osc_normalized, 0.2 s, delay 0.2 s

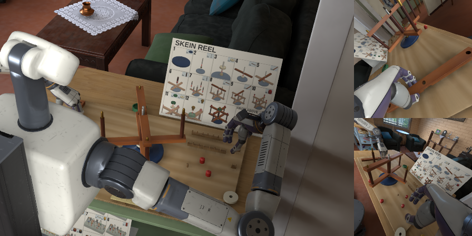R 456 -381 932, -21 27 -94, 79 62 0, 33, tips 15 23 125, 24 70 125, 6 70 125, -10 40 66, -21 39 60. L 520 257 747, 0 0 -100, -14 99 0, 20, tips 15 -30 124, 24 -65 125, 6 -65 125, -10 -40 60, -21 -40 55. Base. Camera -631 -614 1928, 72 28 -64, 40 -92 6

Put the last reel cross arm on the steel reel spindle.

[0.000, 0.000, 0.000, 0.000, 0.000, 0.000, 0.32, 0.000, 0.000, 0.000, 0.000, 0.000, 0.000, 0.000, 0.000, 0.000, 0.000, 0.000, 0.000, 0.000, 0.000, 0.000, 0.000, 0.000, 0.048, 0.000, 0.000, 0.000, 0.89, 0.000, 0.000, 0.000, 0.000, 0.000, 0.000, 0.000, 0.000, 0.000, 0.001, -0.007, -0.007, -0.003, -0.007, -0.008, 0.000, 0.000, 0.000]
